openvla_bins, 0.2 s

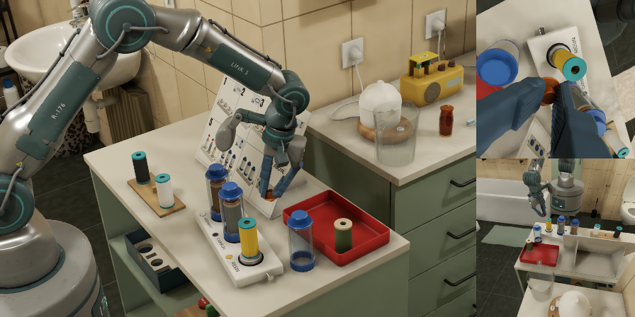R 65 71 1550, -15 83 54, -97 -24 10, 13. Base. Camera 1838, -10 -86 -50

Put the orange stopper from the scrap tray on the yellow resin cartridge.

97 137 127 128 128 128 0 128 128 128
